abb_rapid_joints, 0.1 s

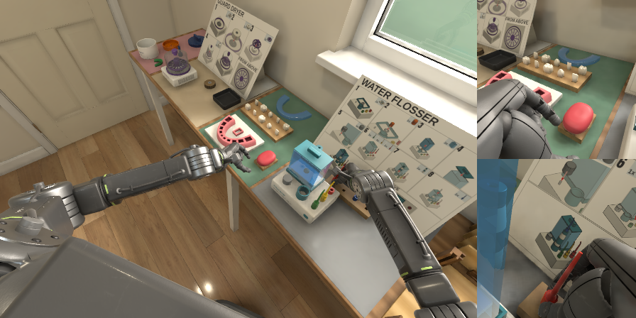R joints 30 18 -39 72 16 -48 56, 615 -114 37, 9 35 -93, 97 -24 0, 4, tips 13 27 104, 14 49 105, 6 37 54, -8 34 48, -18 34 44. L joints 19 47 -47 108 15 -41 95, 520 156 110, 23 -60 -77, -93 -36 1, 24, tips 13 -14 104, 13 -64 105, 5 -37 62, -8 -34 56, -18 -33 50. Torso joints 804. Base. Camera 123 28 684, 56 22 -80, 37 -93 0
T_ROB_R: MoveAbsJ [29.9,18.0,-38.8,72.2,16.2,-47.8,55.6], vmax, fine, tool0;
T_ROB_R: g_MoveTo 3.7;
T_ROB_R: Set_thumb [12.5,27.0,104.3];
T_ROB_R: Set_index [13.5,49.1,105.1];
T_ROB_R: Set_middle [5.6,37.4,53.6];
T_ROB_R: Set_ring [-8.1,34.0,48.5];
T_ROB_R: Set_little [-17.9,33.9,43.6];
T_ROB_L: MoveAbsJ [19.3,47.5,-46.7,108.4,15.2,-41.4,94.7], vmax, fine, tool0;
T_ROB_L: g_MoveTo 24.0;
T_ROB_L: Set_thumb [13.0,-13.9,104.3];
T_ROB_L: Set_index [12.5,-64.3,105.3];
T_ROB_L: Set_middle [5.4,-36.8,61.9];
T_ROB_L: Set_ring [-8.1,-33.7,55.5];
T_ROB_L: Set_little [-17.5,-33.1,49.7];
Set_torso [804.2];
Set_base [0.0,0.0,0.0];

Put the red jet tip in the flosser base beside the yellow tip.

T_ROB_R: MoveAbsJ [29.9,19.9,-38.3,78.4,17.9,-52.6,55.1], vmax, fine, tool0;
T_ROB_R: g_MoveTo 0.0;
T_ROB_R: Set_thumb [13.6,38.6,100.7];
T_ROB_R: Set_index [15.0,38.8,101.3];
T_ROB_R: Set_middle [5.6,37.8,53.2];
T_ROB_R: Set_ring [-8.2,34.6,48.0];
T_ROB_R: Set_little [-17.8,34.4,43.2];
T_ROB_L: g_MoveTo 24.1;
T_ROB_L: Set_thumb [13.2,-14.2,104.3];
T_ROB_L: Set_middle [5.5,-37.0,61.2];
T_ROB_L: Set_ring [-8.1,-33.8,55.2];
T_ROB_L: Set_little [-17.3,-33.1,49.8];
Set_base [0.0,0.1,0.0];
